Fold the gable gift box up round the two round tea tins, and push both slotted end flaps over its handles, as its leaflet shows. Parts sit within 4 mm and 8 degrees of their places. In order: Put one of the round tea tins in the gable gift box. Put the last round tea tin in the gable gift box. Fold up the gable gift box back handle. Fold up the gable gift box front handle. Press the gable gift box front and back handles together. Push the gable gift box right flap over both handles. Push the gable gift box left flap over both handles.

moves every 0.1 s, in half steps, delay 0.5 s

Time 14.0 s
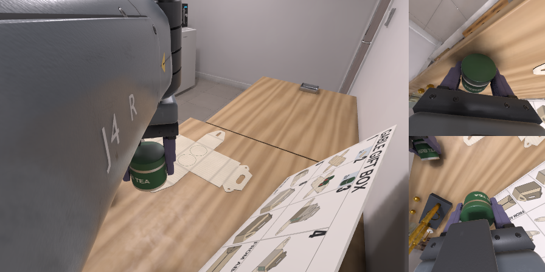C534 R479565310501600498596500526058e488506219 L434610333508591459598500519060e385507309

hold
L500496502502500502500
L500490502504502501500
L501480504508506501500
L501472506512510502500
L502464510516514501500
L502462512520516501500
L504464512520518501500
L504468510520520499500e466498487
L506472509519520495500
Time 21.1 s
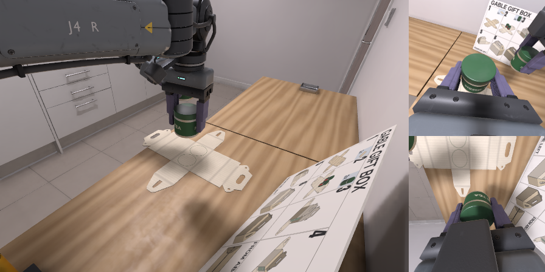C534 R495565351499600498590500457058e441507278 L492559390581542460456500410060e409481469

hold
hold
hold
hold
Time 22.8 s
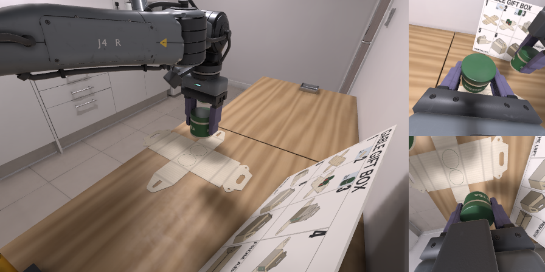C534 R502574357499600498582500443058e439516291 L505568397574542448443500418060e432491484

R500538500e500540500 L500538500e500538502
R500532500e498540502 L500532500e501536504
R500520500e496534503 L500520500e499528506
hold
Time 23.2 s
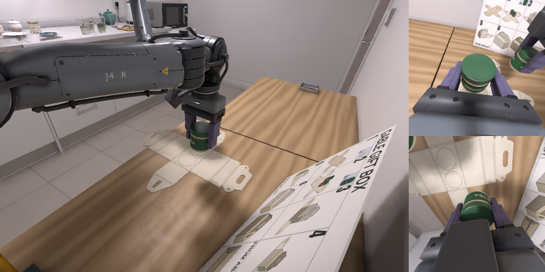C534 R502585357499600498582500443058e439525291 L505579396574542448443500418060e432500484

hold
hold
hold
hold
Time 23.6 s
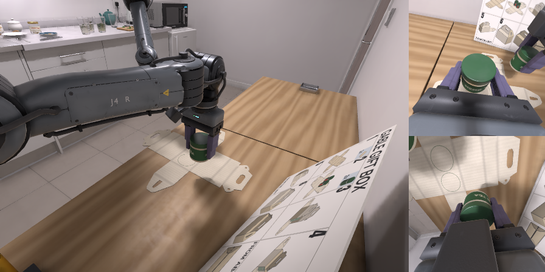C534 R502592357499600498582500443058e438533291 L505586396574542448443500418060e432508485

L497502496
L497506492
L493514485
L490520477
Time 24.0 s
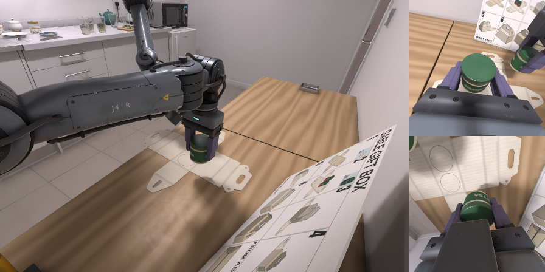C534 R502592357499600498582500443058e438534291 L505586396574542448443500418060e432508485

L489526471
L489532469
L492538473
L493540481
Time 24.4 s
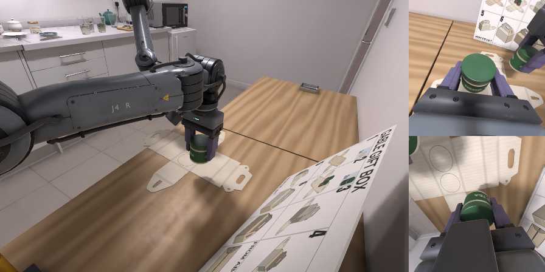C534 R502592357499600498582500443058e438534291 L504588394574542448443500418060e432509484

L494542489
L497540494502500500500
L500536498
L500530500
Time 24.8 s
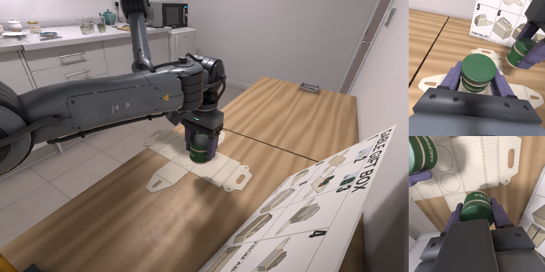C534 R502592357499600498582500443058e438534291 L502594388574542448443500418060e431515477

L498522500
L498512500
L500506502
hold
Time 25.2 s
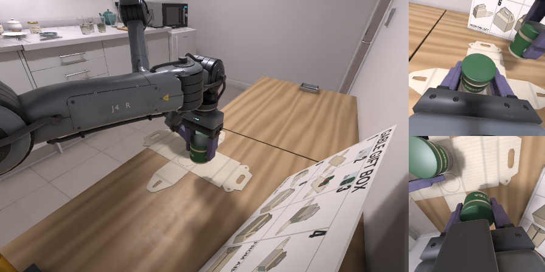C534 R502592357499600498582500443058e438534291 L501603387575542448443501418060e431520472

hold
hold
L500502500
L500504500
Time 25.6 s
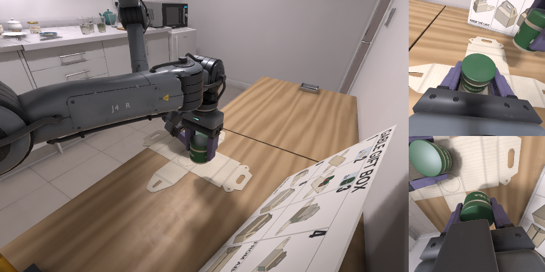C534 R502592357499600498582500443058e438534291 L501606387574542449443501418060e431521470

L500506498
L500508500
L500508500
L500506502
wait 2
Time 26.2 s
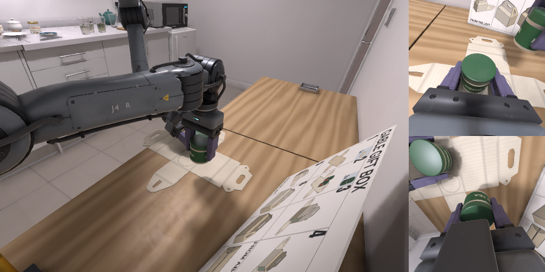C534 R502592357499600498582500443058e438534291 L501607387574542449443501418060e432521469

L500502502500500500516
hold
hold
hold
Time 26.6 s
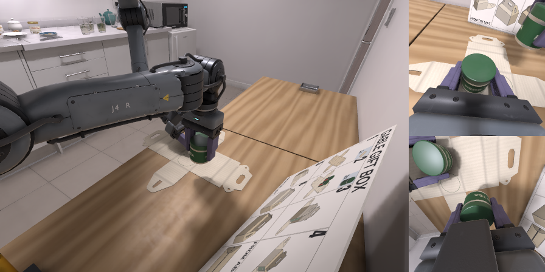C534 R502592357499600498582500443058e438534291 L501608387574542448443501418060e432522468

L500500498
hold
hold
hold
L498492502
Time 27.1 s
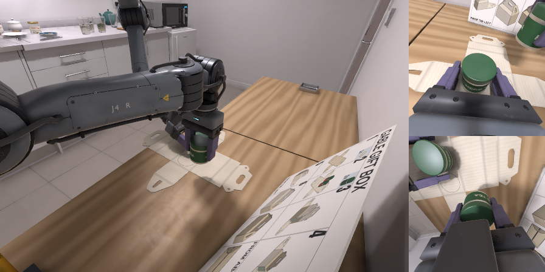C534 R502592357499600498582500443058e438534291 L501608387574542448443500418076e432522468

L495482505
L489466508
L485452509
L486448510498498500500
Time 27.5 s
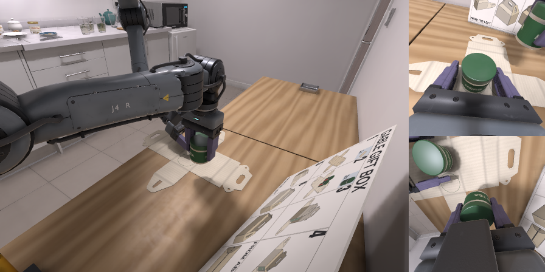C534 R502592357499600498582500443058e438534291 L501608387574542448443501418076e432522468

L489450510496496503503
L495462507489492510500
L499474506480486515495
L503480504477482518500
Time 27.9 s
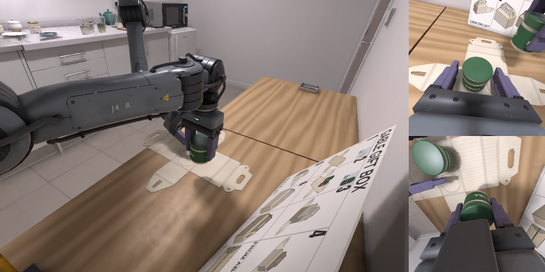C534 R502592357499600498582500443058e438534291 L499601388574542448443501418076e430518473

L505482505477482520493
L507484505477484520500
L503486506477484520500
L503486508477482520500
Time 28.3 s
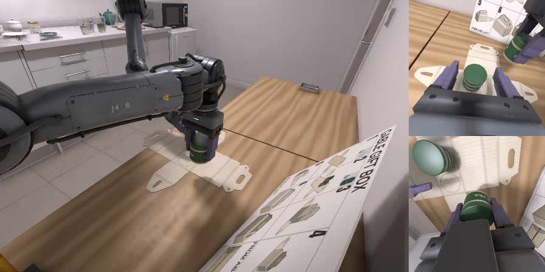C534 R502592357499600498582500443058e438534291 L497593390575543450449490415076e428514479

L503486508477482520496
R499500504 L505486505477482518500
R495500507 L507490507477482518500
R490500512 L505492507477484520500
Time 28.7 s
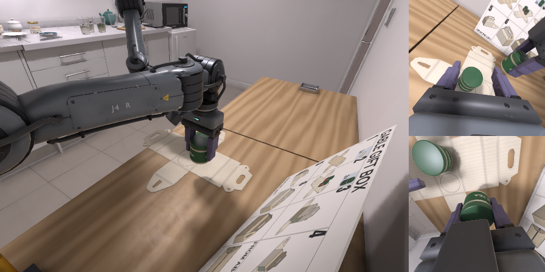C534 R502592357499600498582500443058e438534291 L498589391574546452463468413069e426512481

R487500518 L506492509479484520495
R484500527 L508490509479482520500
R481502530 L510490509477482520500
R481504530 L510492509477482518500
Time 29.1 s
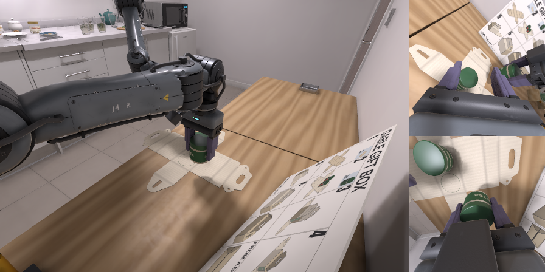C534 R501592358499600498582500443058e438534291 L499586392574548453482448417065e425511482

R483504529 L508494509477484518496e508490509
R484504527 L510494509477484520500
R486506525 L512496510477482520500
R487508520 L512498510477482520500
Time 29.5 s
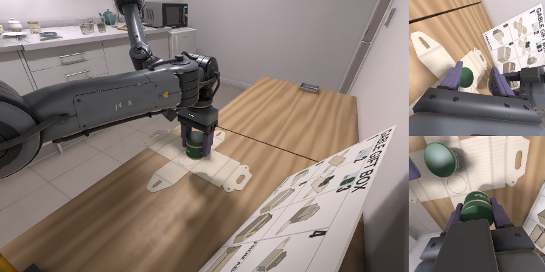C534 R498592363499600497582499443058e441534292 L501584394573552455501433426060e424509484

R489508518 L512498510479484520496
R493508517502500500500 L514496510479484518500
R494510513 L511498508479484518500
R493516509 L511500506482486515500
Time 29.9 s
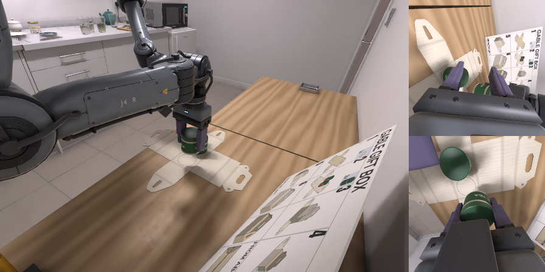C534 R494594369499600497582500443058e443534293 L503583396571554455524422443056e425507486

R496522511 L511500506486490512500
R497530509 L509500505489492510500
R497532509 L505500503495496505503
R499532506
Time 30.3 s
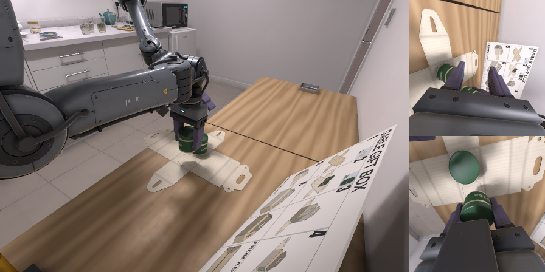C534 R492596372499600498582500443058e445534294 L505582398569556454539418458052e426505487

R503528504
R502524502 L500500500500500500500
R500520502 L500500500500500500495
R498512502
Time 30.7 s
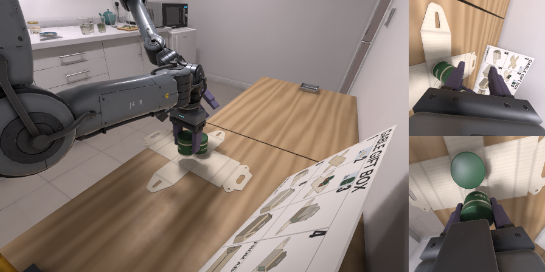C534 R491602374499600498582500443058e447535295 L507582399568557454547418467052e426505487

R500506500
hold
R500500500
hold
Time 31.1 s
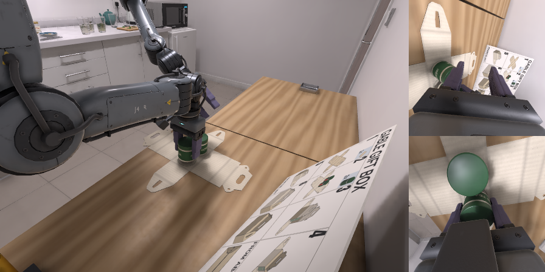C534 R491607375499600498582500443058e449535296 L507582399567557454547418467055e426505487

hold
hold
hold
R500502500
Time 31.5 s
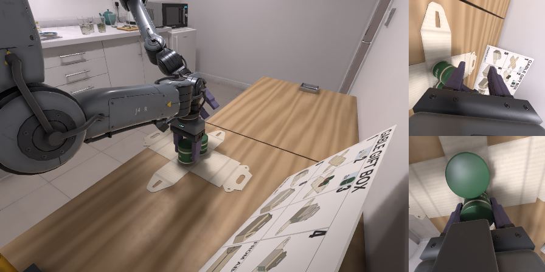C534 R491608375499600498582500443058e449535296 L507582399567557454547418467050e426505487

R500504502
R500506502
R500508500
R500508498
R500506498
R500502500
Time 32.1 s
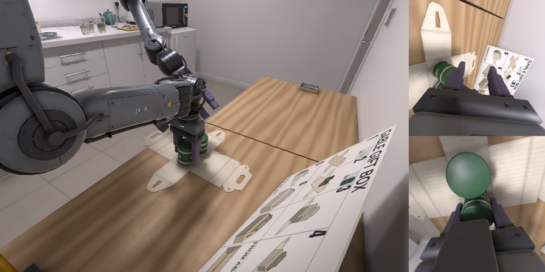C534 R491609375499600498582500443058e450535296 L507582399567557454547418467050e426505487

hold
hold
R500500500500500500520
hold
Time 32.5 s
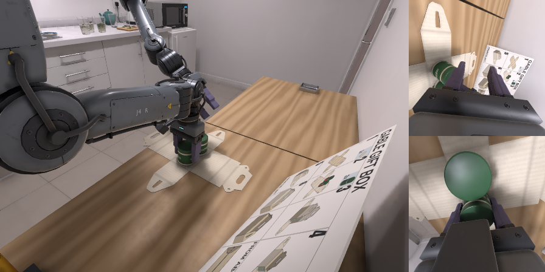C534 R491610375499600498582500443058e450535296 L507582399567557454547418467050e426505487

hold
hold
hold
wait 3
R500492500
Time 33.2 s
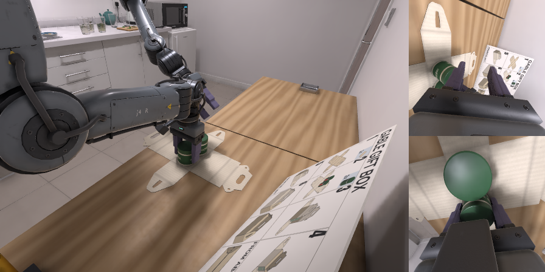C534 R491610375499600498582500443073e450535296 L507582399567557454547418467050e426505487

R502482500
R502470500
R500458498
R497448496
R499448494500500500495
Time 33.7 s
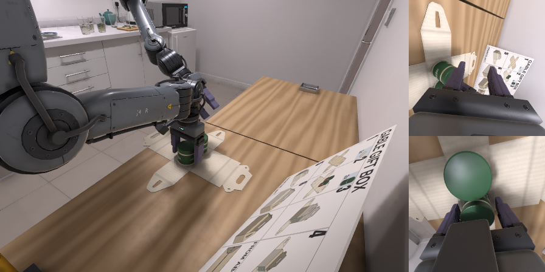C534 R491610375499600498582500443078e450535296 L507582399567557454547418467050e426505487

R499458492505500495500
R496472490513500490500
R493482481518502487500
R490486473522500484500 L500502498
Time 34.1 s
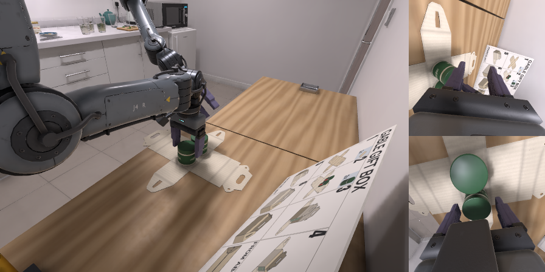C534 R491601375499600498582500443078e447535295 L507582399567557454547418467050e426505487

R485488468522500484495 L503502495500500502500
R484490464522500484500 L507502493503500504497
R487492468524500484495 L514502488505500507507
R487496468524500486500 L519504481508500511504
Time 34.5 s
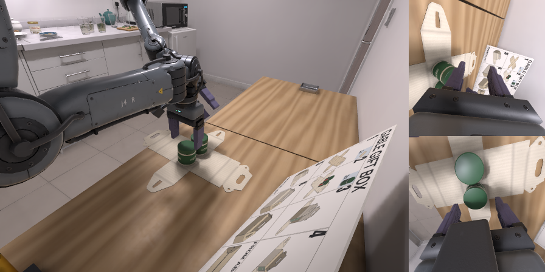C534 R491594372506600507582499443073e445533286 L507582399567557454547418467050e426505487

R489498469524500486495 L526506473511500516500
R490500473524500484500 L529508467511500520490
R493504473522500484495e508464448 L531510465513500520494
R495508470522500484500 L527514465515500520491
